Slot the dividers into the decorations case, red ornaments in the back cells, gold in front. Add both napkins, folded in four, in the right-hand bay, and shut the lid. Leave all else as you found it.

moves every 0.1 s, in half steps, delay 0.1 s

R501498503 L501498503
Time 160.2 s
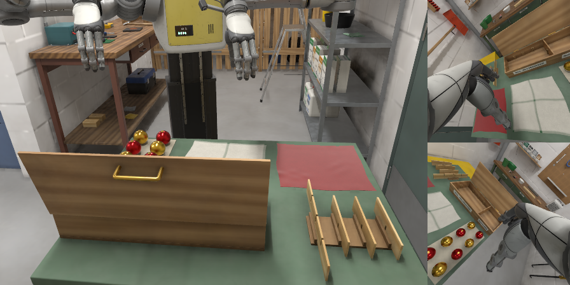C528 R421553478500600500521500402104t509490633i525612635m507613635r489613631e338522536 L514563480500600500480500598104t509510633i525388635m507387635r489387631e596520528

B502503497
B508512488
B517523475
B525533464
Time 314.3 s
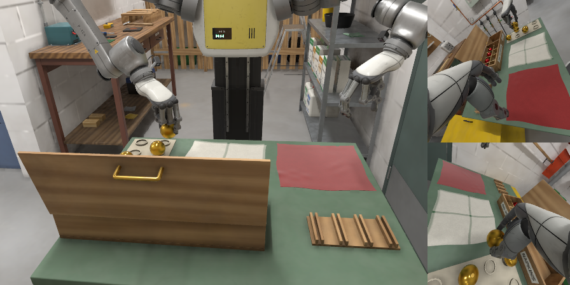C528 R468601464506600503570498428029t513518634i517578635m507549568r489547560e391492511 L592584450500600500594500535068t512491634i526407636m507407635r489456571e666504524

R566496432500510496500
R564496431500512496500
R564498431500512496500
R564498431498512495500
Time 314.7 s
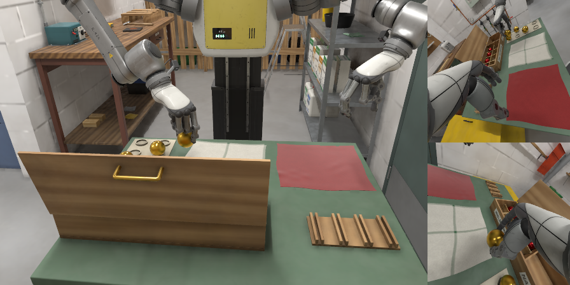C528 R482601449509600503564497423029t513518634i517578635m507549568r489547560e404493498 L592584450500600500594500535068t512491634i526407636m507407635r489456571e666504524

R564498431498512495500
R564498431500512496500
R564498431499512497500
R564496431499512497500
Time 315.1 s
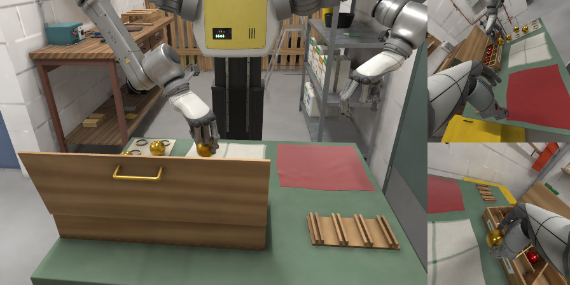C528 R495601434512599503557496418029t513519634i517578635m507549568r489547560e418494488 L592584450500600500594500535068t512491634i526407636m507407635r489456571e666504524

R566496432498512495500e576514461
R563498433498512495500
R561502434500510496500
R552520438499508497500
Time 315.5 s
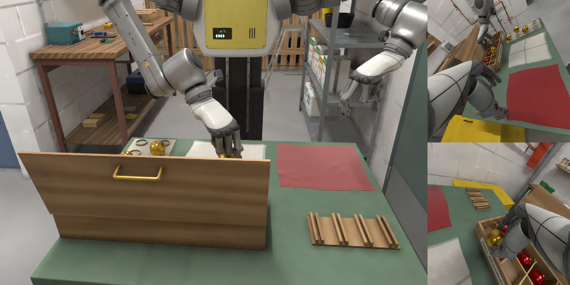C528 R509601420514599503551495414029t513519634i517578635m507549568r489547560e434496481 L592584450500600500594500535068t512491634i526407636m507407635r489456571e666504524

R540540448499506497500
R525548463
R511542477
R503526490496502498500
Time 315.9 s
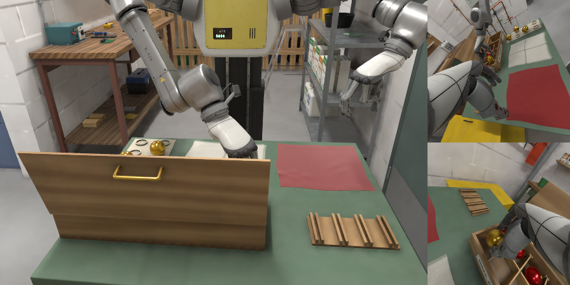C528 R516609411515599503549495413029t513519634i517578635m507549568r489547560e442507477 L592584450500600500594500535068t512491634i526407636m507407635r489456571e666504524

hold
hold
hold
hold
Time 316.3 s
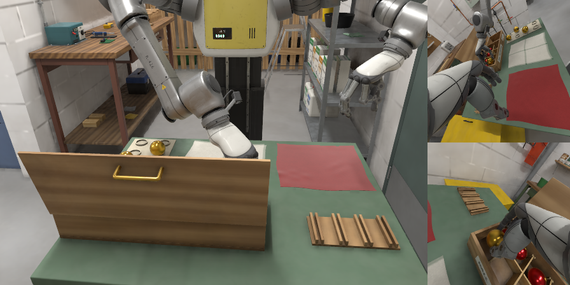C528 R516611410516599502548494413029t513519634i517578635m507549568r489547560e442509476 L592584450500600500594501535068t512491634i526407636m507407635r489456571e666504524

hold
hold
R496498503
hold
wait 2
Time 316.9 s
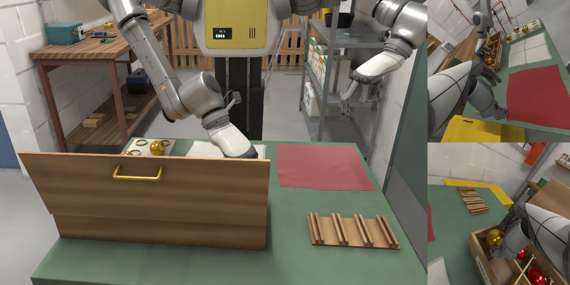C528 R516611410516599502548494413029t513519634i517578635m507549568r489547560e442509477 L592584450500600500594501535068t512491634i526407636m507407635r489456571e666504524

R496504503
R496510503
R498516504
R498520504
R498522504
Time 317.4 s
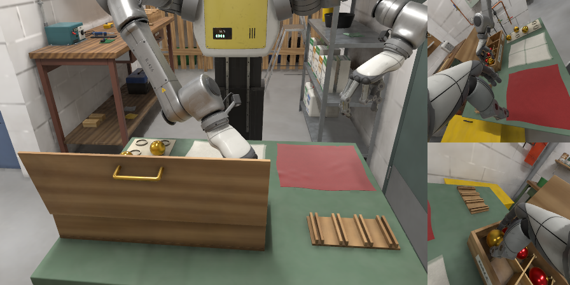C528 R515613410516599502548494412029t513519634i517578635m507549568r489547560e441512476 L592584450500600500594501535068t512491634i526407636m507407635r489456571e666504524

R499522502
R498524504
R498522504
R498516504
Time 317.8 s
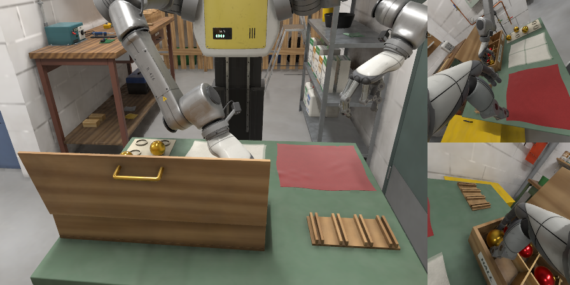C528 R515619410516599502548494413029t513519634i517578635m507549568r489547560e441517476 L592584450500600500594501535068t512491634i526407636m507407635r489456571e666504524

R498510504
R498504504
hold
hold
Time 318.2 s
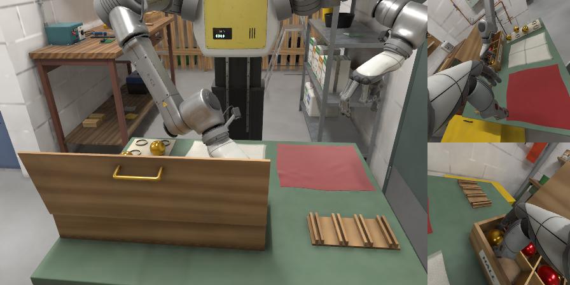C528 R515621410516599502548494413028t513519634i517578635m507549568r489547560e441519476 L592584450500600500594501535068t512491634i526407636m507407635r489456571e666504524

R498500504500500500500t501509499i500491498
Rt500503500i500497500
R498498504t500499500i500501500
hold
Rt500499500i501500500
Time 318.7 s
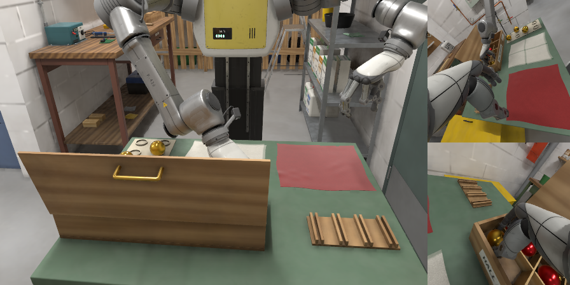C528 R515621410516599503548495413030t513518634i516580636m507549568r489547560e441519476 L592584450500600500594501535068t512491634i526407636m507407635r489456571e666504524

Rt500498500i501500500
Rt499496500i500502500
Rt499495500i500502500
Rt499494500
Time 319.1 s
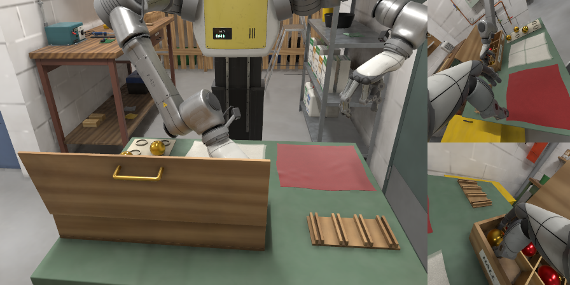C528 R515621410516599502548494413031t513518634i517582636m507549568r489547560e441519476 L592584450500600500594501535068t512491634i526407636m507407635r489456571e666504524

hold
Rt499494499
Rt499494499
hold
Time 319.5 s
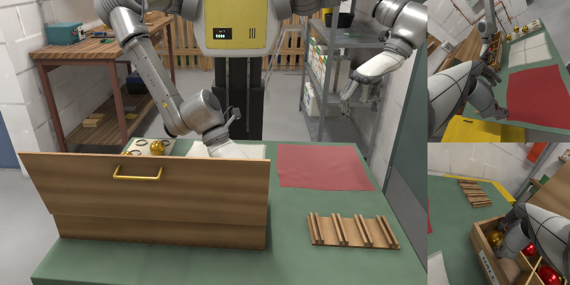C528 R515621410516599502548494413034t513515634i517582636m507549568r489547560e441519476 L592584450500600500594501535068t512491634i526407636m507407635r489456571e666504524

hold
hold
R498476504t500502500i499500499m499498512r500497511
R497452505i499498499
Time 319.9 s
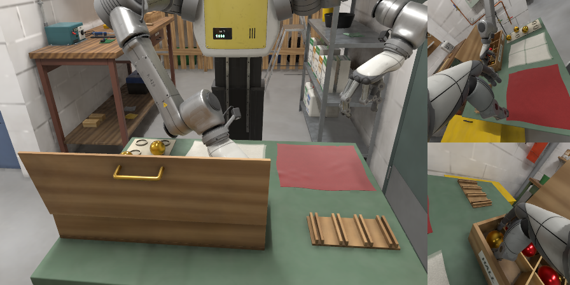C528 R515621410516599503548495413035t513515634i517582636m507549568r489547561e441517476 L592584450500600500594501535068t512491634i526407636m507407635r489456571e666504524

R496424509t501507500i500494499m500499508r500498508
R490416517t501509500i501493500m500501498r500501498
R475432534500498500500t500500501i500503500m500500501r500500501
R457458553501494503500t499498500m500500502
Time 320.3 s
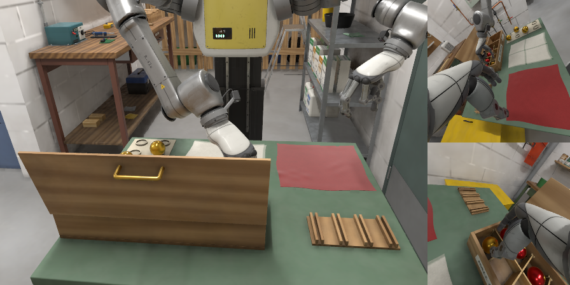C528 R514606413516599502548494413024t514521634i517576635m507547577r489544569e438503478 L592584450499600500594501535068t512491634i526407636m507407635r489456571e666504524

R442482565500492504500i499507500
R435496571500492504500e439480526
R431502573500492504500t500499500i500502501m500500501e438484528
R431502573500492504500t500498500e439486530
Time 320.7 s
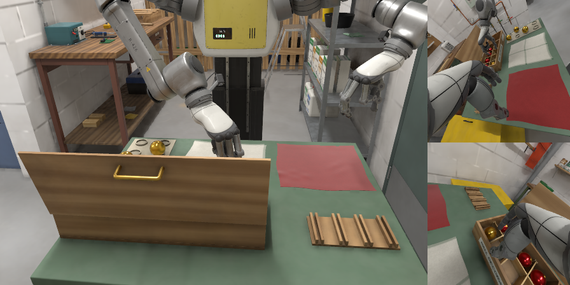C528 R502603426513599501553494415031t513518634i516583635m507547580r489544571e425497484 L592584450499600500594501535068t512491634i526407636m507407635r489456571e666504524

R432502572500492504500i500501500
R433502574500490504500i500501500
R431502573500490504500t500499500
R431504573502492505500t500499500i500502500
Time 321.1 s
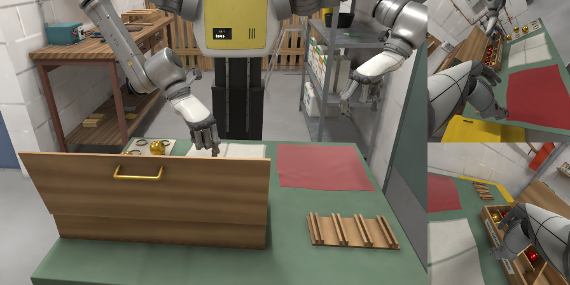C528 R490603439510599501557495418033t513516634i516585635m507547580r489544571e414495490 L592584450499600500594501535068t512491634i526407636m507407635r489456571e666504524

R431504573502492505500t500498500
R431504573500490504500
R431504573500490504500i500501500
R429504573499492506500t500498500i500502500e448492553
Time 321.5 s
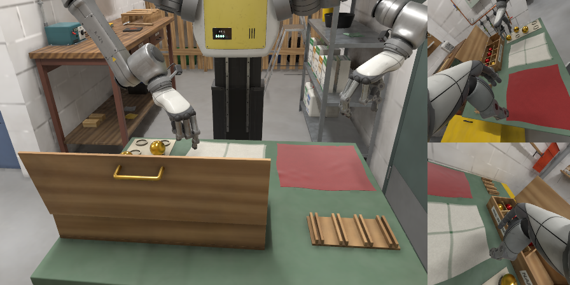C528 R475604456507600501563496422036t513515634i516587635m507547580r489544571e397494504 L592584450499600500594501535068t512491634i526407636m507407635r489456571e666504524

R431502573499492506500e451490556
R433502574502492505500i500502500e450494562
R431504573502492505500t500499500e449502569
R435508571500492504500t500499500i500501500e451504570
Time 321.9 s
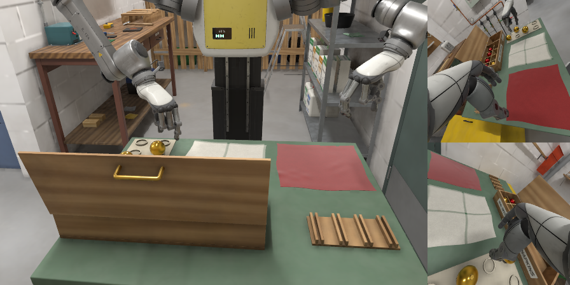C528 R462604469503600500566498425038t512513634i516588635m507547580r489544571e389492513 L592584450499600500594501535068t512491634i526407636m507407635r489456571e666504524

R449526564500494504500
R467546551501496503500t500499500
R483552534
R494544522502498501500
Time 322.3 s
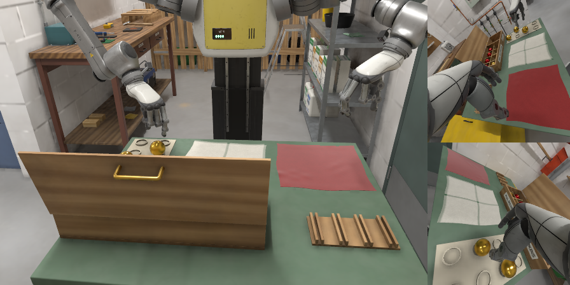C528 R452611482501600499570499428040t512512634i516589635m507547580r489544571e379499525 L592583450500600500594501535068t512491634i526407636m507407635r489456571e666505524

R501524512
R502508505
hold
hold
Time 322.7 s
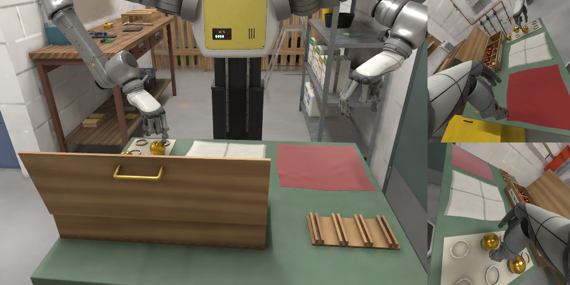C528 R452615484500600500570500429040t512512634i516589635m507547580r489544571e379501524 L592584450500600500594500535068t512491634i526407636m507407635r489456571e666504524

hold
hold
R499508502
R499518502
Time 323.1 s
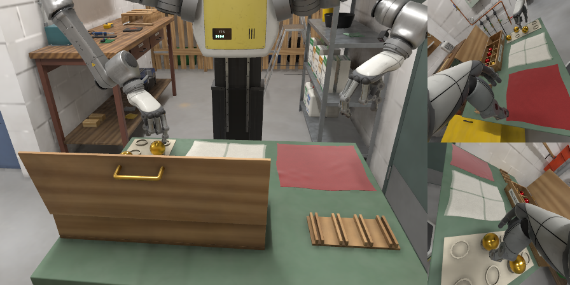C528 R452616484500600500570500429040t512512634i516589635m507547580r489544571e379502524 L592584450500600500594500535068t512491634i526407636m507407635r489456571e666505524

R500530500
R500534500
R500530500
R499522502e497526496
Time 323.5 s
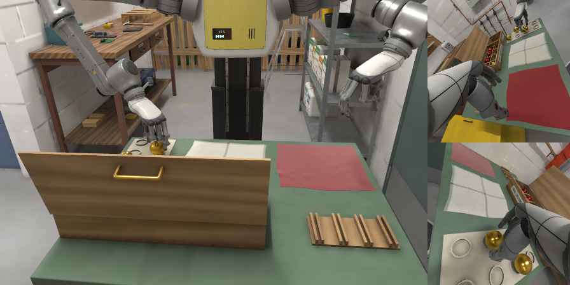C528 R452623484500600500570500429040t512512634i516589635m507547580r489544571e379508522 L592584450500600500594500535068t512491634i526407636m507407635r489456571e666505524

R499510502e498516499
Re500510500
hold
hold
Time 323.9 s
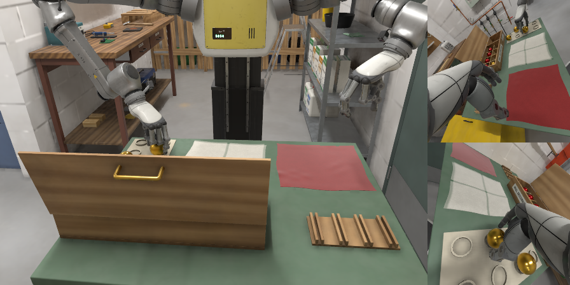C528 R452624484500600500570500429040t512512634i516589635m507547580r489544571e378510522 L592584450500600500594500535068t512491634i526407636m507407635r489456571e666504524

hold
Rt500502500i500497500
Rt501503500i500495500
hold
Rt500503500i500495500
Ri500495500
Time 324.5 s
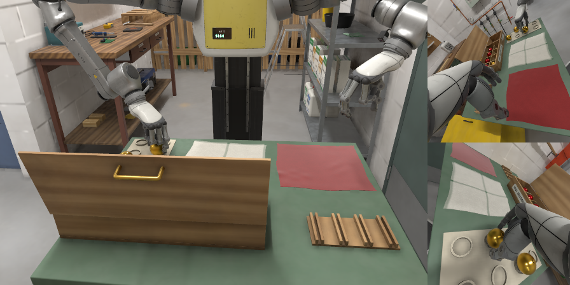C528 R452624484500600500570500429034t513515634i516584635m507547580r489544571e378510522 L592584450500600500594500535068t512491634i526407636m507407635r489456571e666504523

Rt500502500i500495500
Rt500502500i500495500
Rt501503500i500495500
Rt501504500i500499500
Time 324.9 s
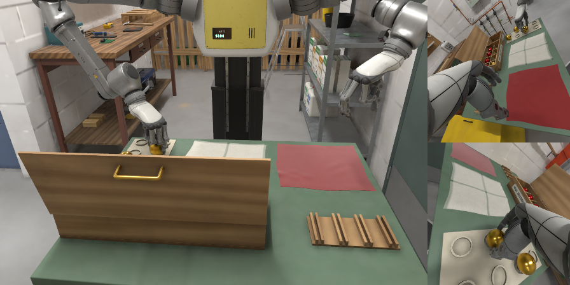C528 R452624483500600500570500429030t513517634i516579636m507547580r489544571e378510522 L592584450500600500594500535068t512491634i526407636m507407635r489456571e666504523

Rt500503500i500496499m500500499
Rt500507499i501492498m500500497r500500497
Rt500510499i501487498m500500496
Rt500511499i501489498r500500497
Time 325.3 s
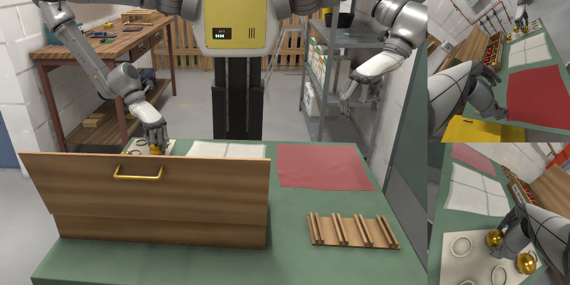C528 R452624483500600500570500429029t513517634i516578635m507547578r489544569e378510522 L592584450500600500594500535068t512491634i526407636m507407635r489456571e666504523

Rt501512498i501488498m500500497r500500497
Rt501513498m500500497r500500497
R499500502t500512498m500500497r500500497
Rt500512499m500500497r500500497
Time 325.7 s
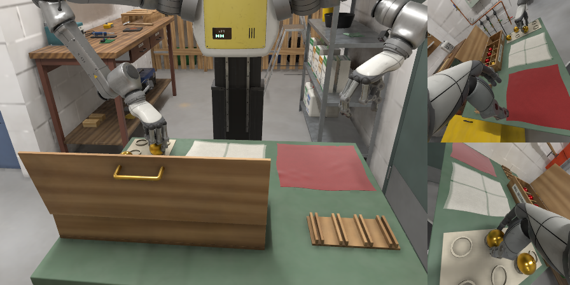C528 R452624483500600500570500429028t513518634i516578635m507547574r489544566e378510522 L592584450500600500594500535068t512491634i526407636m507407635r489456571e666504523

R501488503t500512499m500500497r500501497
R501468503t500512499m500500497r500501497
R498442499t500512498m500500497r500501497
R498420495t500512498m500501497r500501498
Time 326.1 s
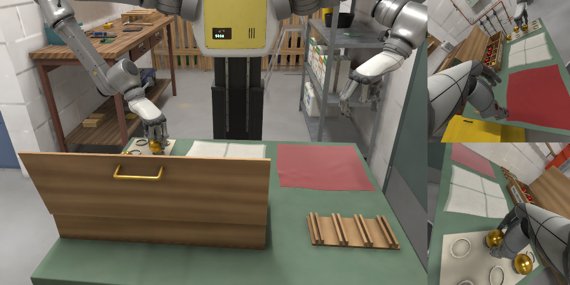C528 R452618483501600500570500429028t513518634i516578635m507547570r489545562e378505524 L592584450500600500594500535068t512491634i526407636m507407635r489456571e666504523

R505414485t500512498
R513424473502502501500t500512498r499502499
R524446458503504499500t500512498m500501499
R538472440504506497500t500512498
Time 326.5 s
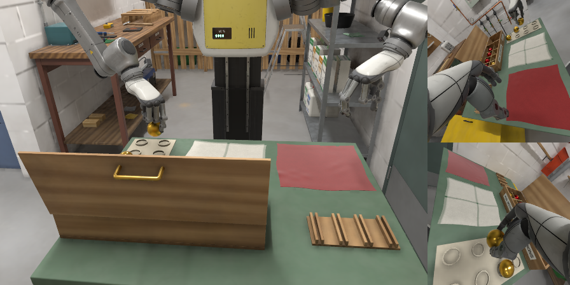C528 R453604479501600500569500428029t513518634i516578635m507548568r489546561e380493526 L592583450500600500594500535068t512491634i526407636m507407635r489456571e666504524

R548488428503506495500t500512498
R553494423503506495500t500512499
R554496424503508495500t500512499
R556498425503508495500t500512499
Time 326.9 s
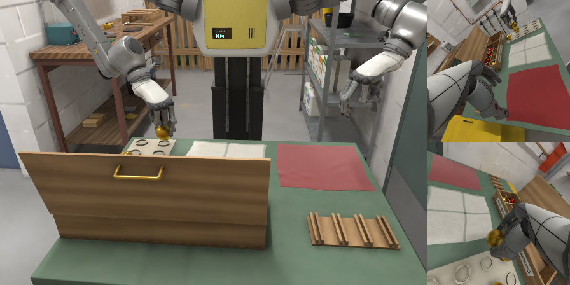C528 R465601462504600504566500424029t513518634i516577635m507549568r488547560e392491511 L592584450500600500594500535068t512491634i526407636m507407635r489456571e666504523

R556498425503508495500t500512498
R554496424500508496500t500512498
R553496423501508494500t500512498
R553498423501508494500t500512498
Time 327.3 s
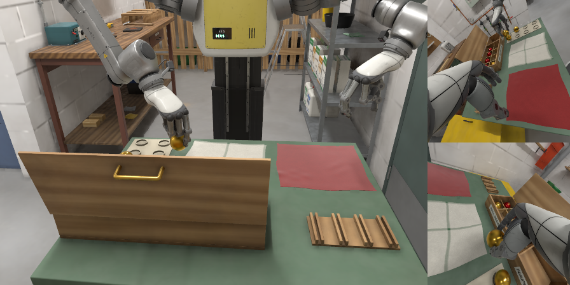C528 R475601447507600506562500421029t513518634i516578635m507549568r488547560e400492501 L592584450500600500594500535068t512491634i526407636m507407635r489456571e666504524

R553498423501508494500t500512498
R554496424501508494500t500512498
R553498423503508495500t500512498
R553498423502508496500t500512498
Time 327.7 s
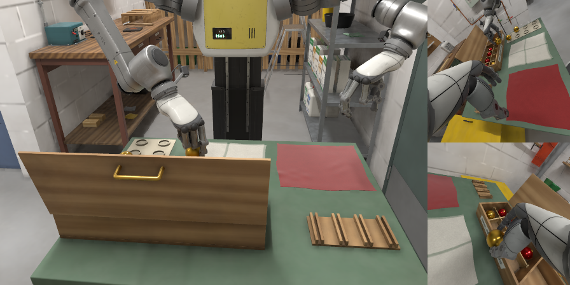C528 R487601431512599508558500418029t513518634i516578635m507549568r488547560e412495492 L592584450500600500594500535068t512491634i526407636m507407635r489456571e666504524

R547510430500508496500t500512498
R538532439t500512498
R526546455499504497500t500512499
R514546471t500512499
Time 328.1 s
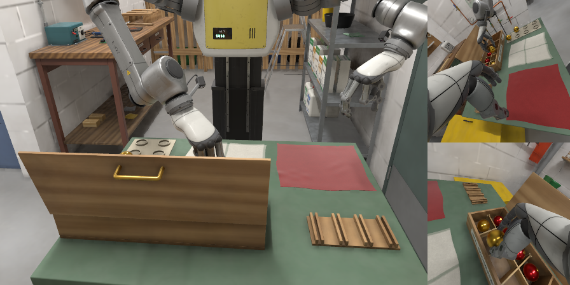C528 R497605416515598509554500416029t513518634i516578635m507549568r488547560e425501483 L592584450500600500594501535068t512491634i526407636m507407635r489456571e666504524

R505532485t500512499
R500514496t500512498
Rt500512498
Rt500512498
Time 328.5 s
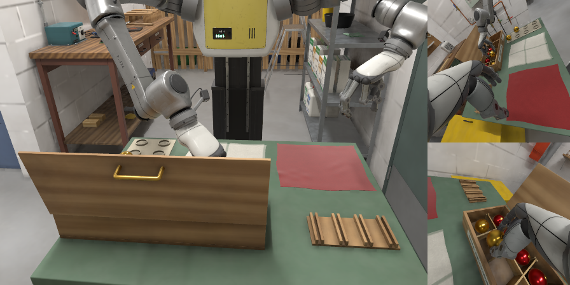C528 R498610413515598509554499416029t513518634i516578635m507549568r488547560e428508481 L592584450500600500594501535068t512491634i526407636m507407635r489456571e666504524

R498500504t500512498
Rt500512498
Rt499512498
R498500504t499512498
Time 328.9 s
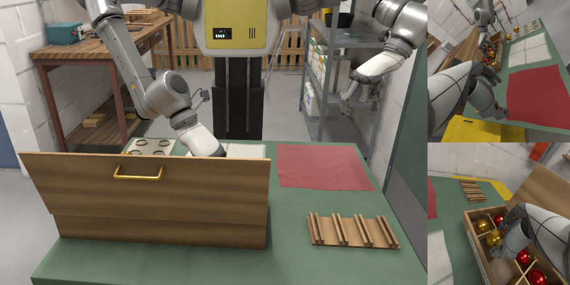C528 R498610413515598509553499415029t513518634i516578635m507549568r488547560e428508481 L592584450500600500594501535068t512491634i526407636m507407635r489456571e666504524

Rt499512498
Rt499512498
Rt499512498
Rt499512498
Rt499512498
R499504502t499512498
R496510503t499512498
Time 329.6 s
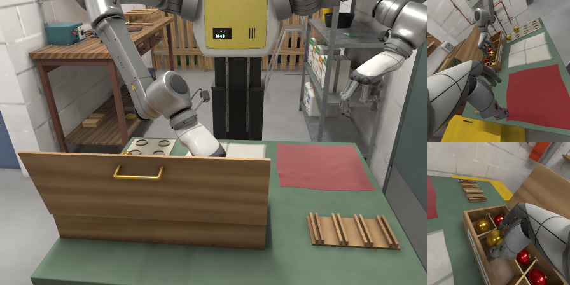C528 R498611413515598509553499415029t513518634i516578635m507549568r488547560e428509481 L592584450500600500594501535068t512491634i526407636m507407635r489456571e666504524

R496516503t499512498
R497518501t499512498
R499520502t499512498
R496522503t499512498
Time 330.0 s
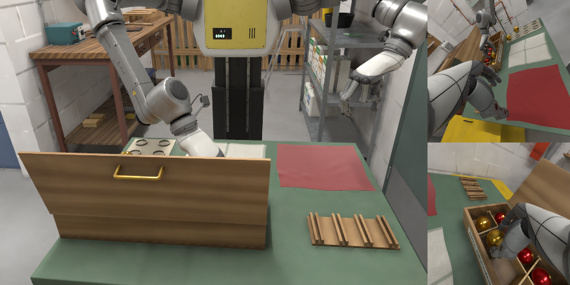C528 R498615413515598509554499416029t513518634i516578635m507549568r488547560e428513480 L592584450500600500594501535068t512491634i526407636m507407635r489456571e666504524

R496522503498500499500t499512498
R497520501t499512498
R496516503t499512498
R499510502t499512498
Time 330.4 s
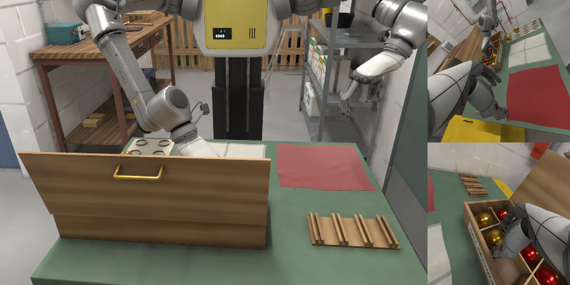C528 R498620413515598508554499416029t513518634i516578635m507549568r488547560e427518480 L592584450500600500594501535068t512491634i526407636m507407635r489456571e666504524

Rt499512498
Rt499512498
R498498504t499512498
Rt499512498
Rt499512498
Rt499512498
